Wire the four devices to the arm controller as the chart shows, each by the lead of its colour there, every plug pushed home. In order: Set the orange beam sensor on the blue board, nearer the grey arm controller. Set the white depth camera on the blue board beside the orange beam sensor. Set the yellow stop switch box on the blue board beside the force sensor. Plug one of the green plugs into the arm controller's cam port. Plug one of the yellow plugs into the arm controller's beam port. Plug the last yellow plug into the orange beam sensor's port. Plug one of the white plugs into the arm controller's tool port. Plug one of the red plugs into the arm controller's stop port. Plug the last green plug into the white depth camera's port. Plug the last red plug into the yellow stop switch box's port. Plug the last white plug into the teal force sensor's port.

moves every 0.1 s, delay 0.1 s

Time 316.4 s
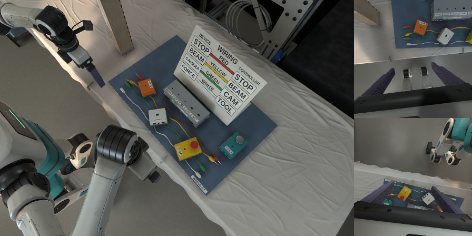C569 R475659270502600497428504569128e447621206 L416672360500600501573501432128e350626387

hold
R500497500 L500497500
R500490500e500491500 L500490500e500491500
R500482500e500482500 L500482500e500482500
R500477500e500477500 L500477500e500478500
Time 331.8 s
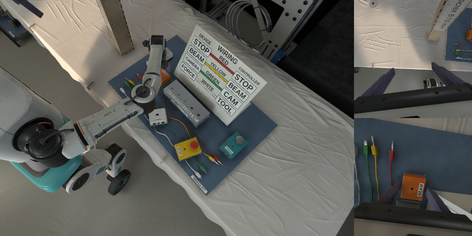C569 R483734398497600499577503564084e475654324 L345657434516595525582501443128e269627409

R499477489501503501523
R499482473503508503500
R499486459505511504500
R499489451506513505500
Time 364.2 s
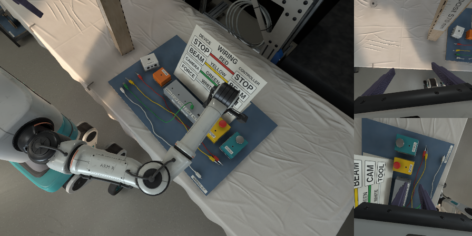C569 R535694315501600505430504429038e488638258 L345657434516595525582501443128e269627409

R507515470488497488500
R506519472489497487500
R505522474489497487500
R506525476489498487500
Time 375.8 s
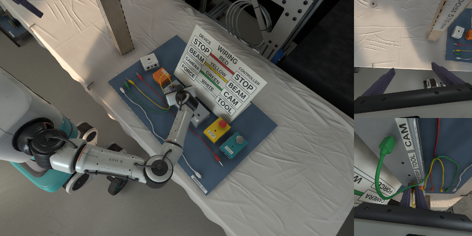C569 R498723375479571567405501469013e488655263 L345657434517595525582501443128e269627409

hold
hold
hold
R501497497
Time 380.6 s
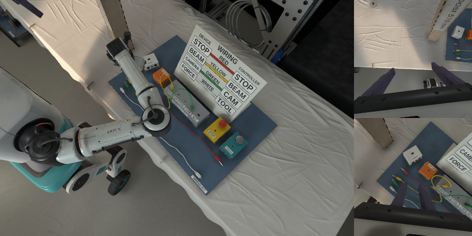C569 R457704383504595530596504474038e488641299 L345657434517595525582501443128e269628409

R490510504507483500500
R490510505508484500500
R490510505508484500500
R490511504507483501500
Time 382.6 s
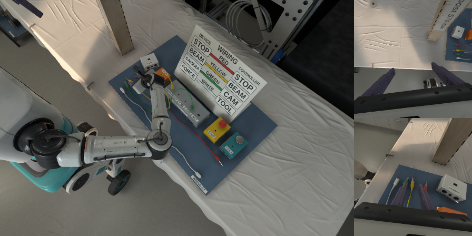C569 R445731389443570543564504577038e487664287 L345657434517595525582501443128e269628409

hold
R491508507500500500482
R482515513501501500500
R486515510
R495510504
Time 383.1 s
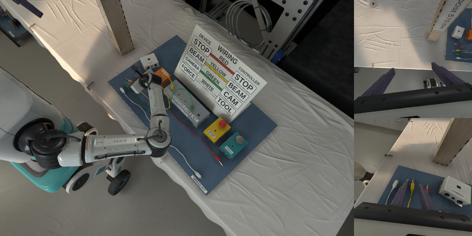C569 R441734392443570544564504577029e486667290 L345657434516595525582501443128e269628409

R499508500
R500508499
R500508500
R500508501
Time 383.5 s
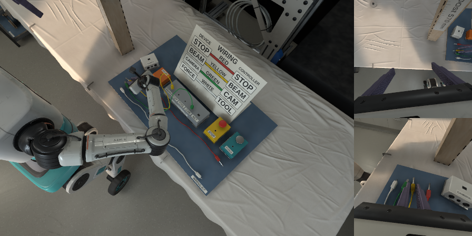C569 R439738393444570544565504576020e485669291 L345657434516595525582501443128e269628409

hold
hold
hold
R500503500499500499480
hold
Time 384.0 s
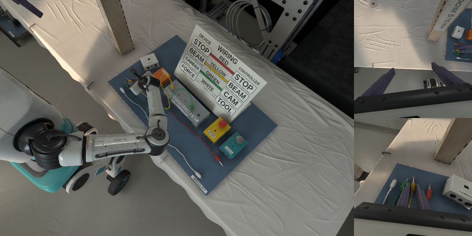C569 R440740393443569545565504576020e484670291 L345657434517595525582501443128e269628409

hold
hold
hold
hold
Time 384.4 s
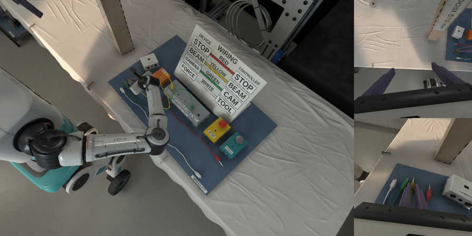C569 R440740393444570544565504576013e484669292 L345657434517595525582501443128e269628409

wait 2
R499497500
R499492500
R499484501
R499482501
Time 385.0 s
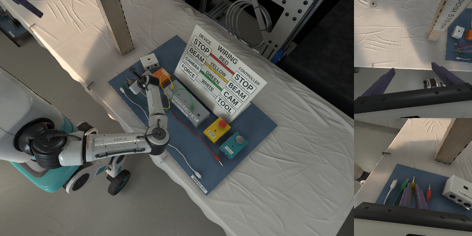C569 R439738393444570544565504576013e485668291 L345657434516595525582501443128e269628409

R499488501
R500496500
hold
hold
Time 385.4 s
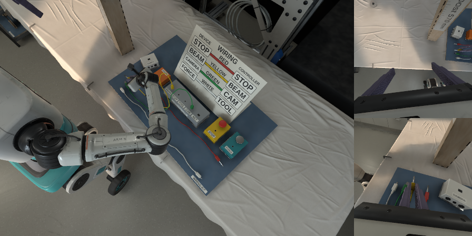C569 R439733394444570544565504576013e486666291 L345657434516595525582501443128e269628409

R499487500496497495500
R499473500491495489500
R502467500489494486500e502464527
R505469498489494485500
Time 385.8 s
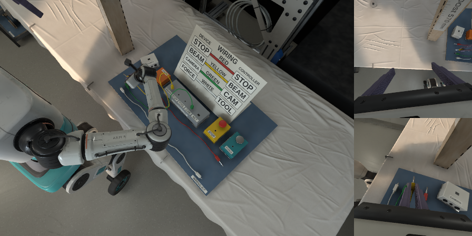C569 R439727394448577537562504578013e487661295 L345657434516595525582501443128e269628409

R508468499489494485500
R509468501490494486500
R512468502490493485500
R515470502490493485500
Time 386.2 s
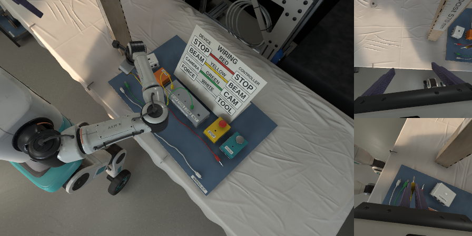C569 R442713393464591520556504583013e485646307 L345657434516595525582501443128e269627409

R517472503491494485500
R520475504492494484500
R523478504492494484500
R525480504492494484500
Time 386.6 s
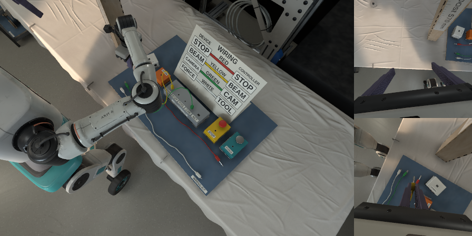C569 R450700395485599504548504588013e480635319 L345657434516595525582501443128e269627409

R528482504493494484500
R530485503494494484500
R531491502494494483500
R532496503494494483500
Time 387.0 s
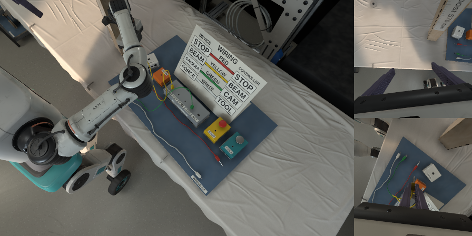C569 R462692396509599492541503591013e473627327 L345657434516595525582501443128e269627409

R532501504494494483500
R531506503495494483500
R525515503496493483500
R518524503496493483500
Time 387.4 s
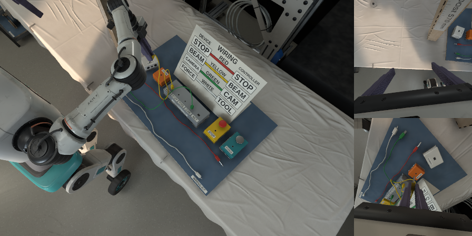C569 R476692397535593485533503594013e467625332 L345657434516595525582501443128e269627409

R512530501496494483500
R506532499496494483500
R502529499497494484500
R500525500498495487500
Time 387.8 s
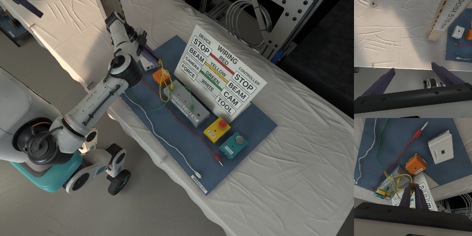C569 R481705397559579484524502597013e463631338 L345657434516595525582501443128e269627409

R500519501499497493500
R501513501
R501508500500500500500
R500506500
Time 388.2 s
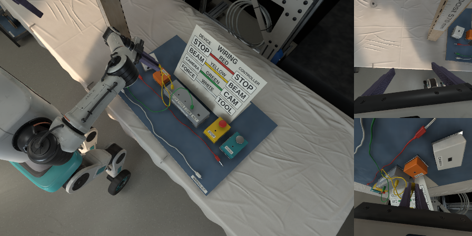C569 R482713398569571485520501598013e459637341 L345657434516595525582501443128e269627409

hold
R500501500
hold
R500500500
R500501500
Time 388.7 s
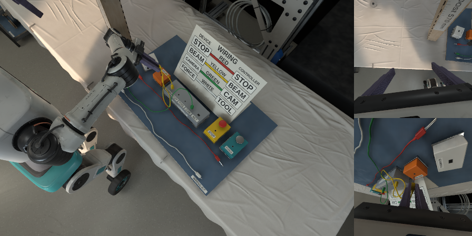C569 R482715398569571485520501598013e459638341 L345657434516595525582501443128e269627409

R501504500
R502508500
R501508500
R501506500
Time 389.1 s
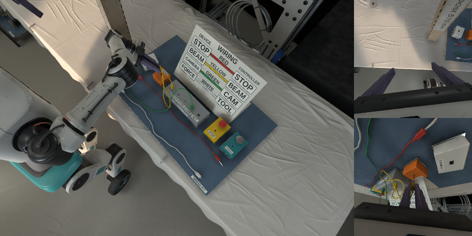C569 R482717398569571485520501598013e459639341 L345657434516595525582501443128e269627409

R500506501
R500507501
R500505500
hold
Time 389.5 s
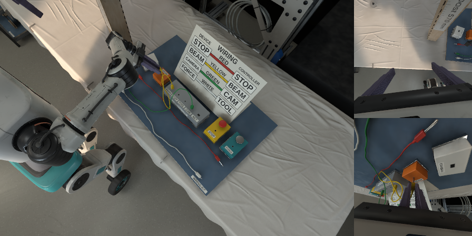C569 R482720398569571485520502598013e458641342 L345657434516595525582501443128e269627409

hold
R500504501
R500508501
R500511500
R499514500
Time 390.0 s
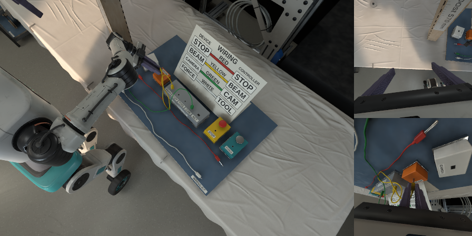C569 R482721398569571485520502598013e457642342 L345657434517595525582501443128e269627409

R499514500
R500516501
R500515501
R500513501
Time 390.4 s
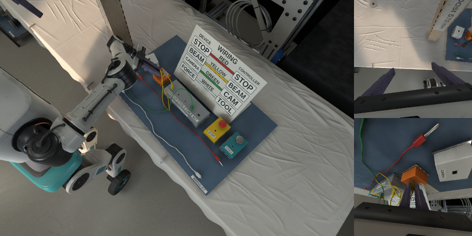C569 R482725398570570484520502598013e456645343 L345657434517595525582501443128e269627409

R500514501
R500513501
R500508501
R500504500
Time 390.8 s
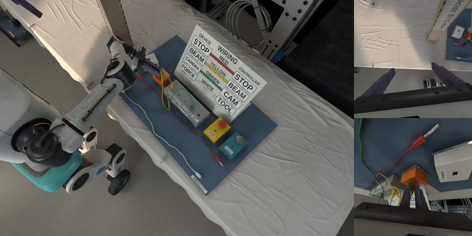C569 R482725398570569484521501598013e455646343 L345657434517595525582501443128e269627409

R500503500
hold
hold
hold
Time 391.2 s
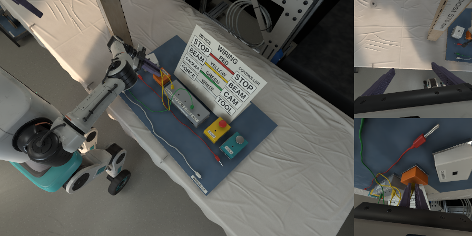C569 R482725398569570485520501598013e456645343 L345657434517595525582501443128e269627409

R500503501500500500515
R500503501500500500513
hold
hold
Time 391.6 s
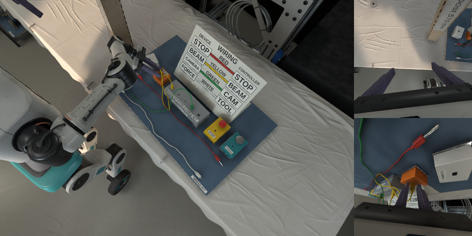C569 R482726398569570484520502598028e456645343 L345657434516595525582501443128e269627409

R499499500
R495494500
R491489501501500500500
R486486502
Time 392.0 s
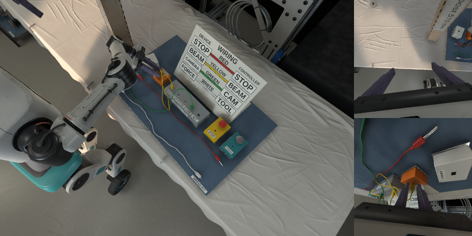C569 R481724398569570485520501598026e456645343 L345657434516595525582501443128e269627409

R484483503500501501512
R486478503501503507500
R490475502502506513500
R494473501503508516500
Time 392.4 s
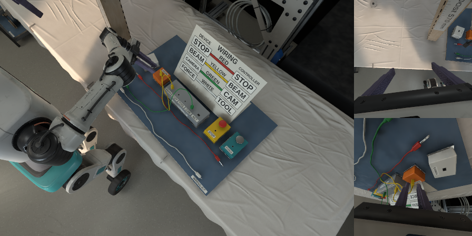C569 R475716400564575484523501597026e456640343 L345657434517595525582501443128e269627409

R494473500504508517500
R492473499504507517500
R490474497504507516500
R488476495505507516500
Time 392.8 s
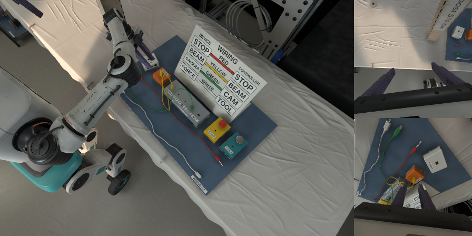C569 R471704399541590483533502594038e462633338 L345657434517595525582501443128e269627409

R485478493506507516500
R481482490506507516500
R478488487506507515500
R477494485506507515500
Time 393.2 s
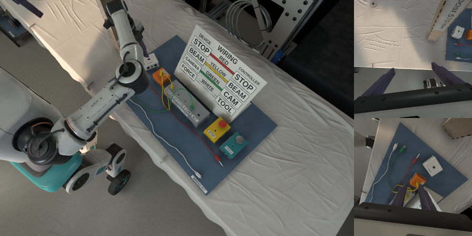C569 R464695396517598489543502590038e470628330 L345657434517595525582501443128e269627409

R477497484506507516500e521503473
R477501484507508516500e520506472
R476505485508508515500
R476508485508507515500
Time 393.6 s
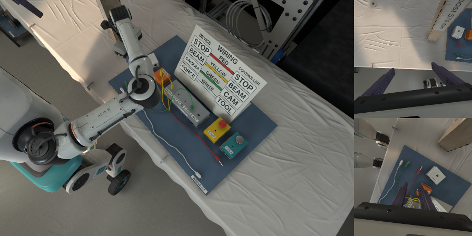C569 R454694389493600500552503585038e479630318 L345657434517595525582501443128e269627409

R478509485508506515500
R480513487509507515500
R480516489509507515500
R481519491510507514500
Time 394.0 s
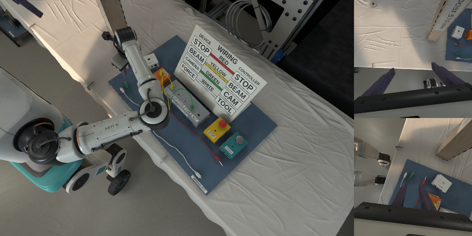C569 R444699383473595516560504580038e487637303 L345657434517595525582501443128e269628409

R483521492510507513500
R485523491511507513500
R487525491511506513500
R490527493511507513500
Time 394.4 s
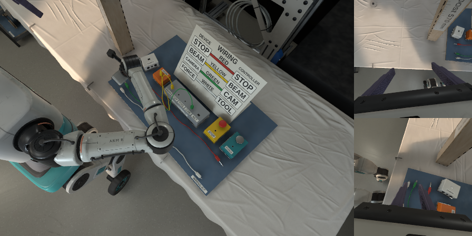C569 R436709379458584534568504574038e490647287 L345657434517595525582501443128e269628409

R491527496512507513500
R491528498512507512500
R493528499512507511500
R494526500512506511500
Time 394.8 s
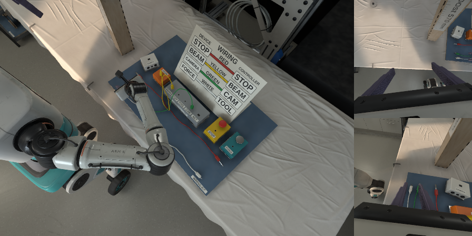C569 R432721377448567553574505567038e489657273 L345657434517595525582501443128e269628409

R497524500511506509500
R500517499507504505500
R500508499
R500503500
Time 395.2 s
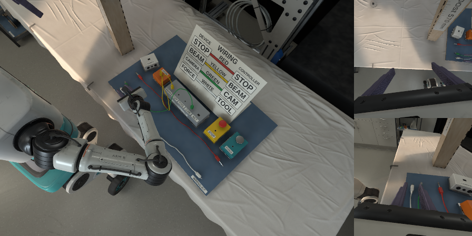C569 R431730377446554564578504562038e486665266 L345657434517595525582501443128e269628409

hold
hold
hold
R494507506500502500484e501500510
R489514511501503500500
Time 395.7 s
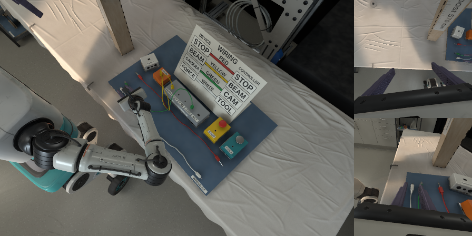C569 R431731377446554564578504562038e486665266 L345657434516595525582501443128e269628409

R491515510
R495514506500501500500
R497512503
R499511501
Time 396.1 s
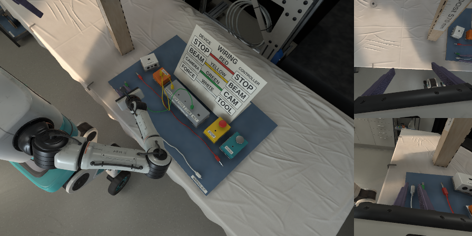C569 R428737381447553566580504560022e486668272 L345657434516595525582501443128e269627409

R500506500
hold
hold
R500501500499500499478
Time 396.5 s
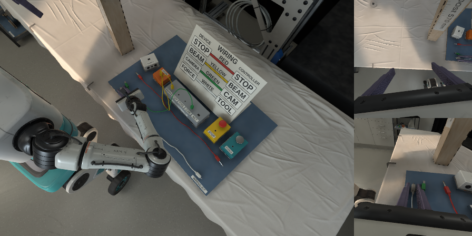C569 R427739381447553567580504560022e485670273 L345657434516595525582501443128e269627409

hold
R500501500500500500500
hold
R501501499
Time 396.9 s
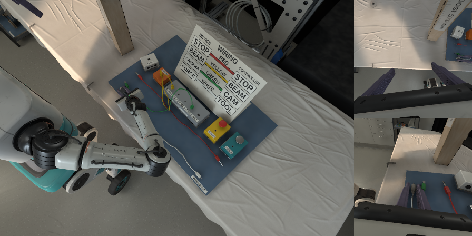C569 R427739382448553566580504560022e485670274 L345657434516595525582501443128e269627409

hold
hold
R501496500
R501491500
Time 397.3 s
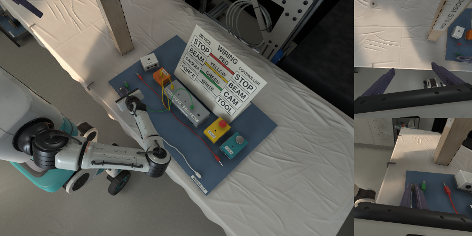C569 R427739381448553566580504560013e485670273 L345657434516595525582501443128e269627409

R500484500
R500482500
R500489501
R499496501
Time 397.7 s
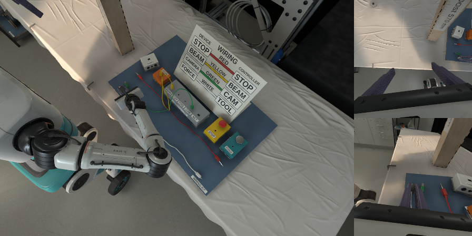C569 R428734381448554566580504560013e487666273 L345657434516595525582501443128e269627409

hold
hold
R502484500496496497500
R505467500492493493500
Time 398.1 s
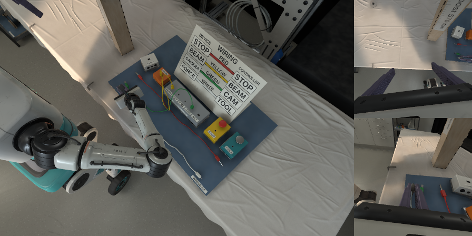C569 R427733382448554566580504560013e487666273 L345657434516595525582501443128e269627409

R510459498489491491500
R513458496488490490500
R519460494489489489500e505471514
R524464493489489489500
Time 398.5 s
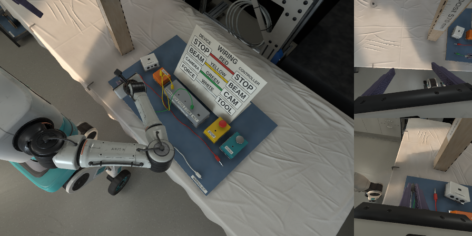C569 R431716381448569551572504569013e490655276 L345657434516595525582501443128e269627409

R527468491489489489500
R530471491490489488500
R533473491491489488500
R536475491491489487500
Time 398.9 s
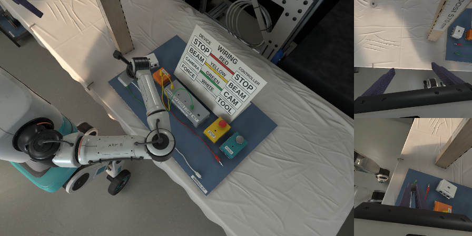C569 R443702377455584531561504579013e491644282 L345657434516595525582501443128e269627409

R539479490491489486500
R541483489492489486500
R542485488493489486500
R543487488493489486500e497483509
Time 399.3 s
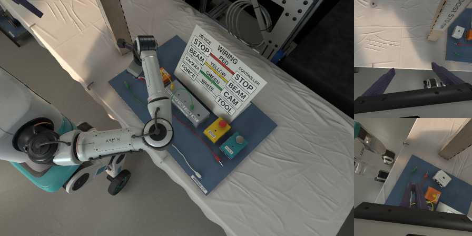C569 R460692372469594513548504588013e490637288 L345657434516595525582501443128e269627409

R543490488493490485500
R542492488494490485500
R542495487495489485500
R543498487496489485500
